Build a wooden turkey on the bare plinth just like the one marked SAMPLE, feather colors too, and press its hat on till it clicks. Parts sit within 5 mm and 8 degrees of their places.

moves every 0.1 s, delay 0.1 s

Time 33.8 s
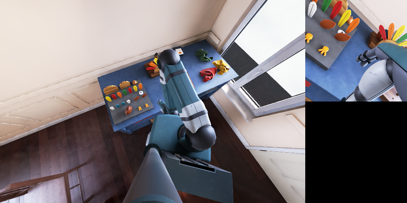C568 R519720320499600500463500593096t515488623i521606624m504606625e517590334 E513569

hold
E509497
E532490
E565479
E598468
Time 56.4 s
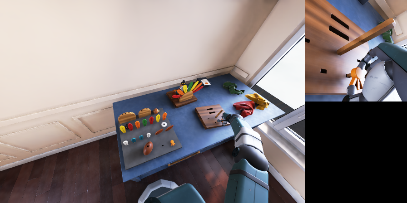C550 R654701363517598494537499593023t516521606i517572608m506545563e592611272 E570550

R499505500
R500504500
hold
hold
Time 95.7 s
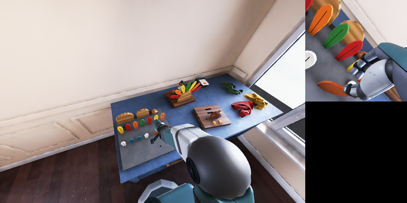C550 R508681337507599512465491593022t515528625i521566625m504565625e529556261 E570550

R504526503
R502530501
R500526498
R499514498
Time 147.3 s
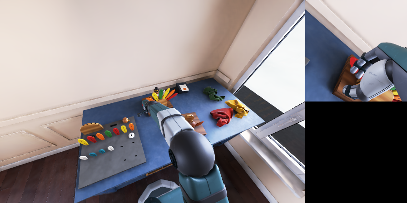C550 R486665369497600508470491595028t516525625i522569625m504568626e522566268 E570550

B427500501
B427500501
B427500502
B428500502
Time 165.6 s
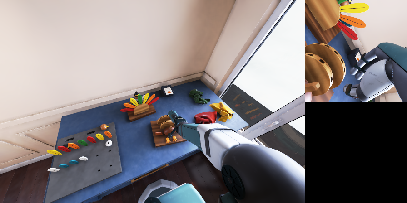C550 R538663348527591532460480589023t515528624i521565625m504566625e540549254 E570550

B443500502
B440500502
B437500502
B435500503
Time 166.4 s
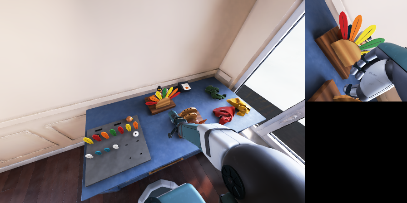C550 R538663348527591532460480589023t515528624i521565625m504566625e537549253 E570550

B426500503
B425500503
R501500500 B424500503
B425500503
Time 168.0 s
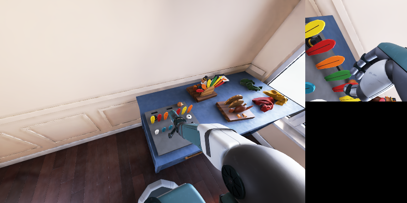C550 R538663348527591532460480589023t515528624i521565625m504566625e539549253 E570550

B455500501
B460500502
B464500501
B469500501
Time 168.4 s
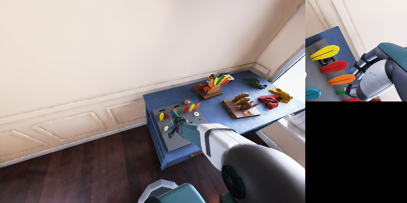C550 R538663348527591532460480589023t515528624i521565625m504566625e540549254 E570550

B473500501
B479500501
B484500501
B489500500
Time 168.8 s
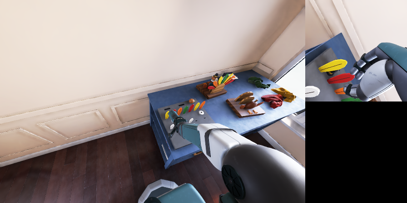C550 R538663348527591532460480589023t515528624i521565625m504566625e541549254 E570550

B493500500
hold
hold
hold
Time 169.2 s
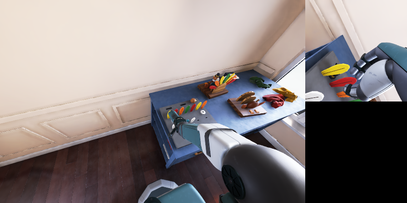C550 R538663348527591532460480589023t515528624i521565625m504566625e541549254 E570550

R507520501500501500500
R513540503500502500500
R514551503500502500500
R510552501500502500500
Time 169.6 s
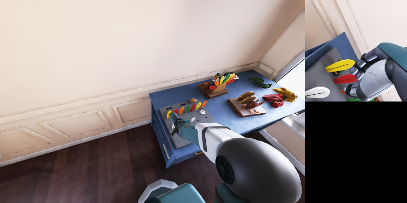C550 R542674349528591531462481590023t515528624i521565625m504566625e542557264 E570550

R505547499
R502539499
R501523500
hold
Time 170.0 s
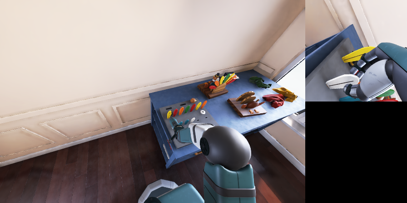C550 R544693349528591531463481591023t515528624i521565625m504566625e543569273 E570550

R500500499
hold
Rt500503500i500496500m500495500
hold
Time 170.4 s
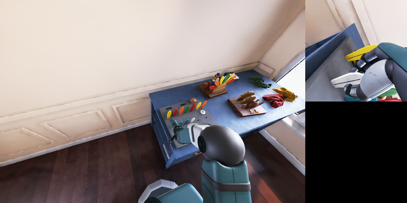C550 R544694349528591531463481591022t515528624i521565625m504566625e543569273 E570550

Rt500503500i500496500m500494499
Rt500503500i500496500m500494499
Rt500503500i500496500m500495500
Ri500495500m500496500
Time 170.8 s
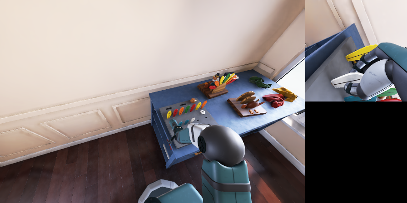C550 R544694349528591531463481591012t516532624i521560625m504558625e543569273 E570550

Rt499503500i500495500m500496500
Rt499503500i500495500m500495500
Rt500503500i500495500
Ri500495500m501500500
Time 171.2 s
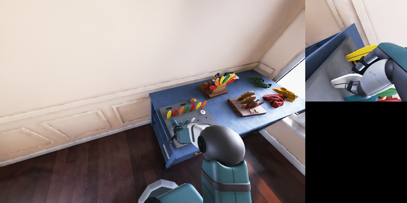C550 R544694349528591531463481591004t515535624i521555626m504553625e543569273 E570550

Rt500503499i500498499m500500499
Rt501507498i500497498m500498499
R500499500t501510497i500495497m500496498
R500493500
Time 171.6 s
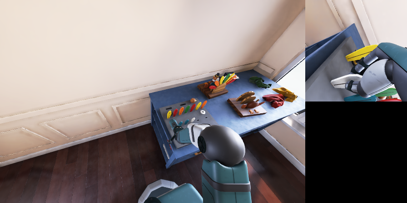C550 R544694349528591531463481591003t515536624i521553625m504553625e543569273 E570550

R500487499t501509497i499494498m500496498
R500483499i499494498
R501479501
R506469504500500499500
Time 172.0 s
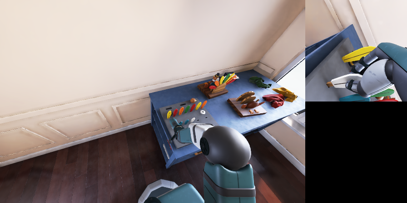C550 R544688349528591531463481591002t515536624i521553625m504553625e543563270 E570550

R512459506500500497500
R519454509501500496500
R525454512501501495500
R530458515501501494500
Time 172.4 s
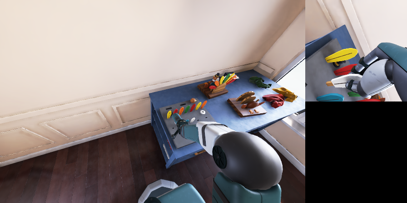C550 R550670352532589532462481591002t515536624i521553625m504553625e546553260 E570550

R534462516501501494500
R537467517500501493500
R541472519500501493500
R545477520501502492500
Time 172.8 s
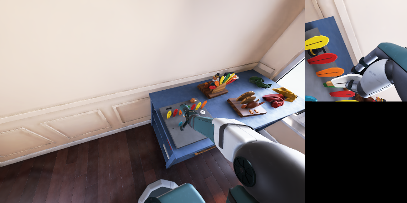C550 R565655360541585532462484591002t515536624i521553625m504553625e550550256 E570550

R548481520501502492500
R549485521500502492500
R550489522500501492500
R550493523500501492500
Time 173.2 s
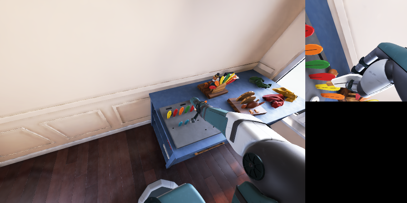C550 R585647369552580531463489592002t515536624i521553625m504553625e557554259 E570550

R551497523500501492500
R550502523500501492500
R549506523500501493500
R548511523500502494500
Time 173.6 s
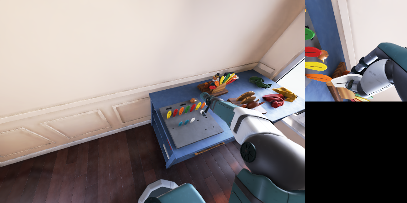C550 R607646379561574529463494593002t515536624i521553625m504553625e565564266 E570550

R546515522500502494500
R544517520500501495500
R541516517500502496500
R525511510500501497500
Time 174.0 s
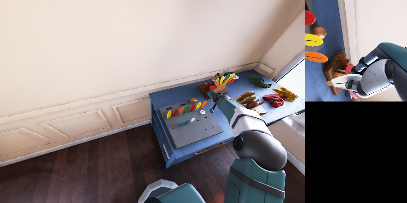C550 R627652388567569526465498594002t515536624i521553625m504553625e574581274 E570550

R508504503
hold
Rt500509498
hold
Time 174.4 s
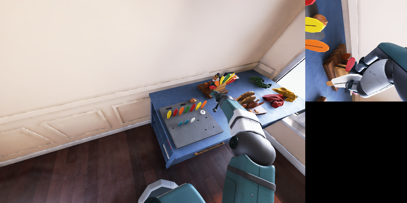C550 R631654390568568526466498594002t515536624i521553625m504553625e575583275 E570550

hold
R499500501
hold
hold
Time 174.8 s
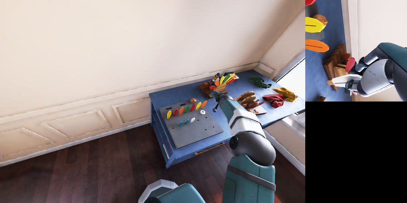C550 R631654390568568526466498594002t515536624i521553625m504553625e574583275 E570550

hold
hold
B505500500
B515500499
B527500498
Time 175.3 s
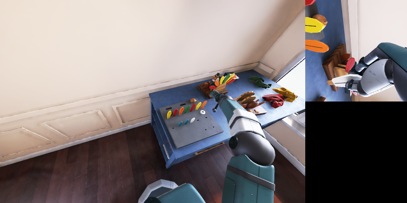C550 R631654390569568526466498594002t515536624i521553625m504553625e576583275 E570550

B538500497
B547500497
B554500496
B560500495
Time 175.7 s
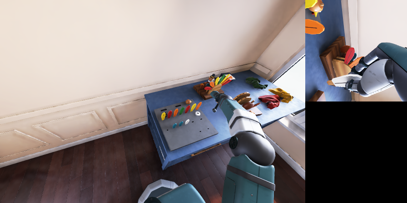C550 R631654390568568526466498594002t515536624i521553625m504553625e578583276 E570550

B564500495
B567500495
B567499494
B566499494
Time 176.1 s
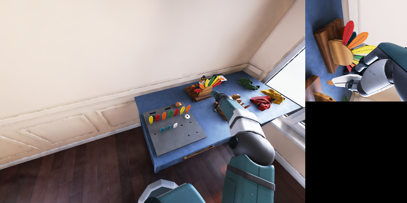C550 R631654390568568526466498594002t515536624i521553625m504553625e578583276 E570550

B562500497
B556500498
B549500496
Rt499509497 B541500496
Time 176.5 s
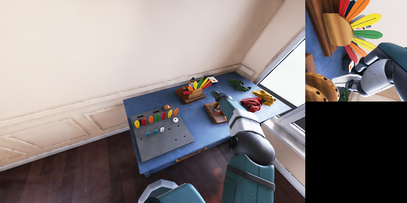C550 R631654390568568526466498594002t515536624i521553625m504553625e577583275 E570550

B531500498
B520500499
hold
B501500508
